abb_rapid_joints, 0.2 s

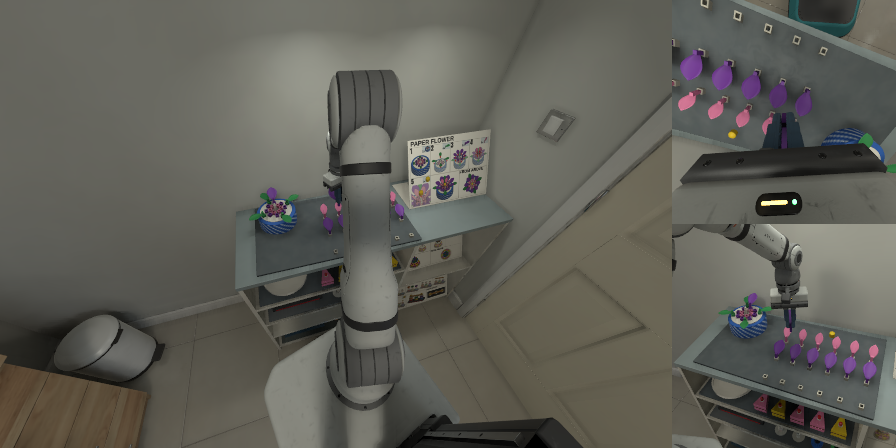R joints 26 28 101 -2 53 -33, 533 -232 169, -4 0 -100, -14 99 0, 7. Torso joints 513. Camera -8 109 724, 58 -35 -73, -51 -86 0
MoveAbsJ [25.6,28.4,100.7,-1.5,52.8,-32.9], vmax, fine, tool0;
g_MoveTo 6.9;
Set_torso [512.8];

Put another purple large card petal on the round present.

MoveAbsJ [19.0,31.1,96.3,-0.9,54.5,-32.3], vmax, fine, tool0;
g_MoveTo 0.0;
